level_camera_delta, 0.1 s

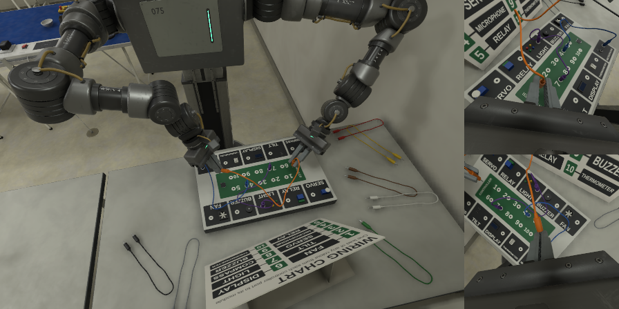R -88 651 400, 38 91 -18, -44 0 -90, 2. L 169 711 453, -56 69 -45, -63 0 78, 11. Base. Camera 831, -5 82 57, 100 6 0

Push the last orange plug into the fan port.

R500500500500500500498 L484520487497499504489 B500500500
